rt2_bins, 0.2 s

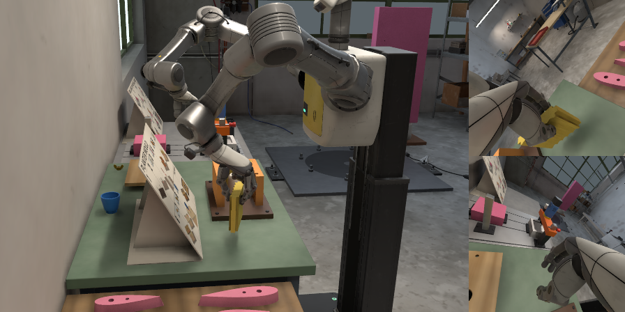R 523 -238 1003, 0 0 -100, -58 -81 0, 36, tips 14 25 134, 26 77 136, 6 77 135, -11 44 71. L 404 286 942, -4 -17 -98, 97 -26 0, 18, tips 16 -32 134, 26 -66 136, 7 -67 135, -11 -46 60. Base. Camera 564 1466 1448, -12 -94 -31, -99 13 1

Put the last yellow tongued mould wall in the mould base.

0 128 128 128 128 128 128 166 128 128 128 128 128 128 128 128 128 128 128 128 127 125 165 129 128 124 247 128 128 128 128 128 128 128 128 128 128 128 128 128 128 128
